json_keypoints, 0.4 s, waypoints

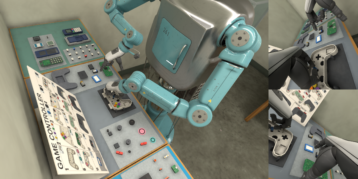R 329 -161 69, 0 1 -100, 95 -31 0, 72, tips 15 -12 123, 15 105 124, 6 44 74. L 394 -9 31, -1 0 -100, -56 83 0, 0, tips 17 -34 107, 19 -55 108, 7 -43 71. Base. Camera 687 462 756, -44 -49 -76, -84 52 15
{"right": {"points": [329.1, -161.9, 188.6, 285.7, -146.7, 68.6, 373.1, -175.4, 68.6], "thumb": [15.2, -12.3, 123.0], "index": [15.1, 105.5, 123.7], "middle": [6.1, 43.9, 74.5]}, "left": {"points": [395.0, -9.3, 150.6, 388.7, -0.8, 30.7, 399.9, -17.5, 30.6], "thumb": [17.5, -34.3, 106.6], "index": [18.6, -55.4, 107.8], "middle": [6.8, -43.4, 71.2]}, "base": [0.0, 0.0, 0.000]}

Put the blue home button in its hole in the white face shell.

{"right": {"points": [329.9, -161.9, 189.0, 286.1, -147.3, 69.1, 373.7, -175.3, 68.9], "thumb": [15.0, -11.9, 123.1], "index": [15.0, 105.7, 124.2], "middle": [6.1, 43.9, 74.4]}, "left": {"points": [395.7, -8.5, 146.8, 390.3, -0.5, 26.7, 401.4, -17.1, 26.8], "thumb": [17.6, -35.4, 106.4], "index": [18.6, -53.8, 106.9], "middle": [6.7, -43.3, 72.0]}, "base": [-0.2, 0.2, 0.000]}
